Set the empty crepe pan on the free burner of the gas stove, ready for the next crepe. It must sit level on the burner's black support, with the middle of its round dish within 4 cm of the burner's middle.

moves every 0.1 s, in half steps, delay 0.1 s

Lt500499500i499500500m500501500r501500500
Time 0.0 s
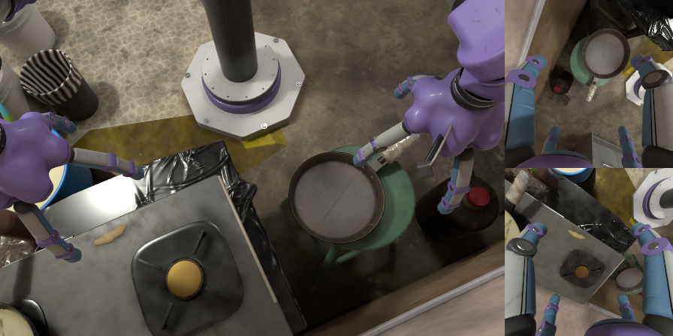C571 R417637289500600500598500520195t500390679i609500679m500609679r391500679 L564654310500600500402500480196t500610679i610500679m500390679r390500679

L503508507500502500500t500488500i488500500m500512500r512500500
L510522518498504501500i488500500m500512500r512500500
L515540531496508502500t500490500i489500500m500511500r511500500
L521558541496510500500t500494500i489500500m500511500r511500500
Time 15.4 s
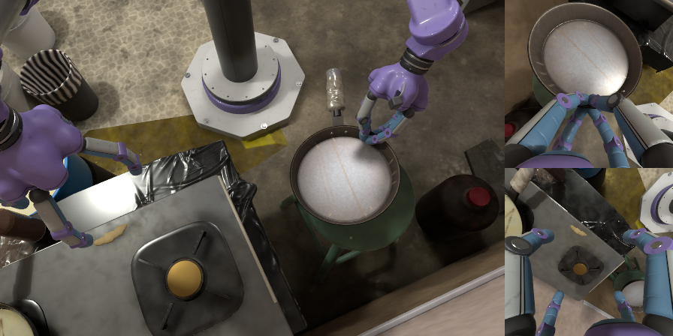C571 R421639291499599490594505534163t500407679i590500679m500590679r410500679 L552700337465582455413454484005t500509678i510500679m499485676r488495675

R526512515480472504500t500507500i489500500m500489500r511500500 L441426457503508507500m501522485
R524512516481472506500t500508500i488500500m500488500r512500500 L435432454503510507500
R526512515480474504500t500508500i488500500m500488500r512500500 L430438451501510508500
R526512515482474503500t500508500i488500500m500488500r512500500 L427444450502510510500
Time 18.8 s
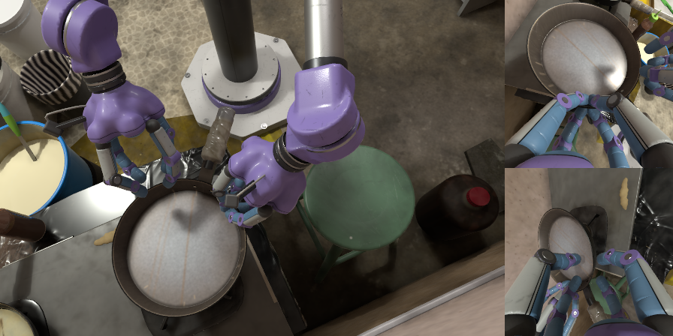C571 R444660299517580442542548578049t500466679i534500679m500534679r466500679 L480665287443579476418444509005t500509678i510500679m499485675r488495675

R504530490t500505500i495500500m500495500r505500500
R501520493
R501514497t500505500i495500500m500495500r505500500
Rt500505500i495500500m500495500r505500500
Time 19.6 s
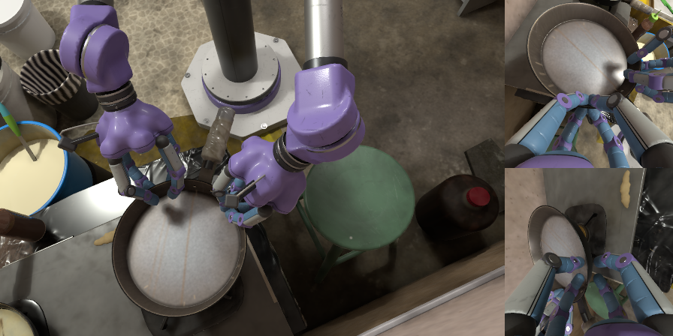C571 R445666296517579442542548577029t500476679i525500679m500525679r475500679 L480665287443579476418444509005t500509678i510500679m499485675r488495675

Rt500505500i494500500m500494500r506500500
Rt500505500i494500500m500494500r506500500
Rt500505500i494500500m500494500r506500500
Rt500505500i494500499m500494499r506500499
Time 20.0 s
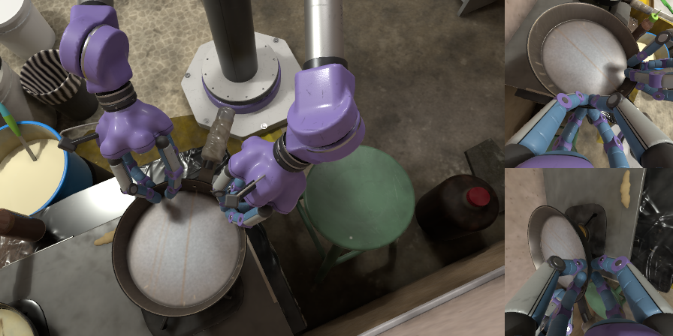C571 R445666296517579442542548577017t500482679i519500680m500518680r481500680 L480665287443579476418444509005t500509678i510500679m499485675r488495675

Rt500505500i493500499m500493499r507500499
Rt500500499i498500499m500498499r506500499
Rt500505497i492500496m500491495r507501496
Rt500513492i481500488m500480488r517501489
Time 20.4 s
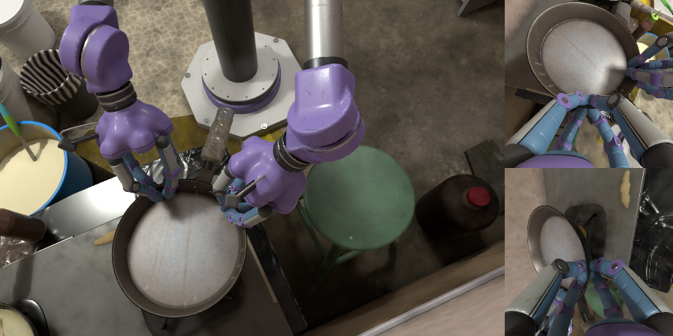C571 R445666296517579442542548577010t500485680i514500680m500515680r487499680 L480665287443579476418444509005t500509678i510500679m499485675r488495675

Rt500520487i472500480m499471480r526501481
Rt500520487i471499479m499470479r527502480
Ri473498480r526502481
Ri473498481r525502482 L503500501502500499500t500490494i484500490m500512493r511503493
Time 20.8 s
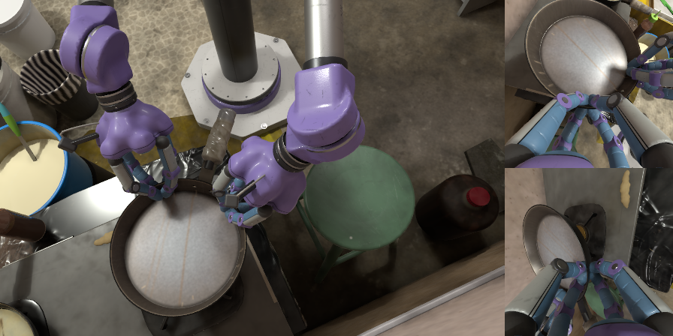C571 R445666296517580442541548578005t500488678i511501678m501513679r490499677 L479665287443579476418443509004t500509678i510500679m500485675r488495675

Lt500501500i499500500m499500500r500500501
Ri473497481 Lt500502500i502500500m500498500r498500500
L503496501t500504500i504500500m500496500r496500500
L503488503t500512500i512500499m500489501r489501501
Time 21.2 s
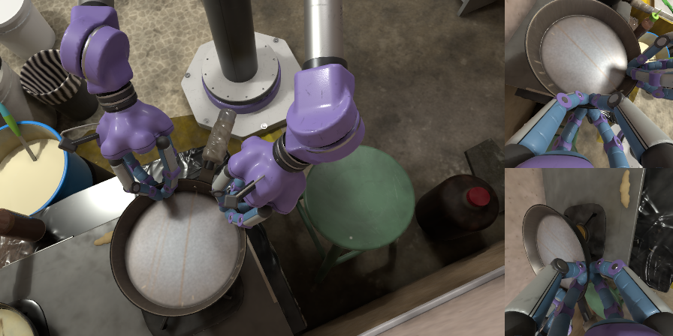C571 R445666296517580442541547578005t500488678i512501678m501513679r490499677 L480665287444579477418444508009t500511679i512500680m500483676r487495676

L508476508t500519500i521500500m500478502r476503502
L515460515t500516500i520500500m500482503r476504503
Ri473496481m497470479r524503483 L526442521t500511500i513500500m500492502r487503502
L538436529t500506500i505500500m500500501r499502501
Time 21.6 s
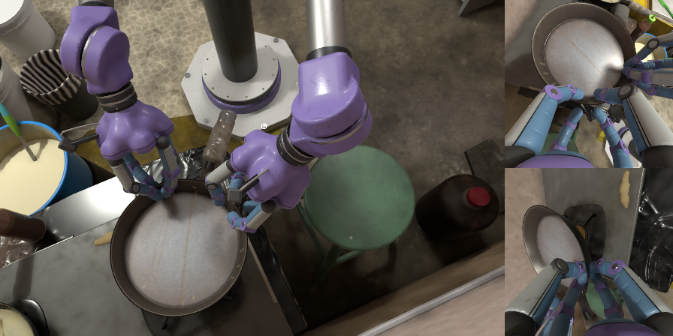C571 R445666296517580442541548578005t500488678i512501678m502513679r490499677 L482660289444579476418444508044t500529679i530500679m500465678r467498677

L545438535
L544448533
L540460529
L531474522501502502500
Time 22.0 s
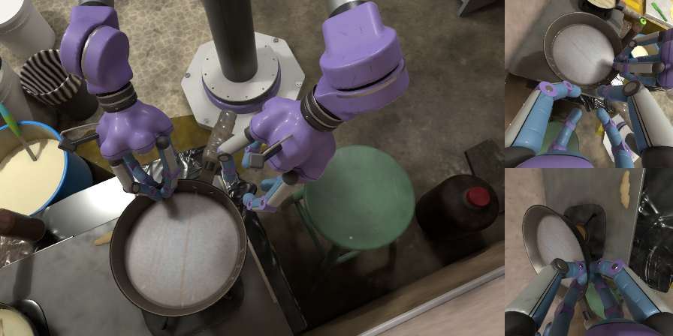C571 R445666296517580442541548578005t500488678i512501678m502512679r490499677 L490646295444579476418444508050t500535679i534500679m500465679r465500678

L522484517
Rt501519488i473495481m496470479r524504483 L513492510
hold
hold
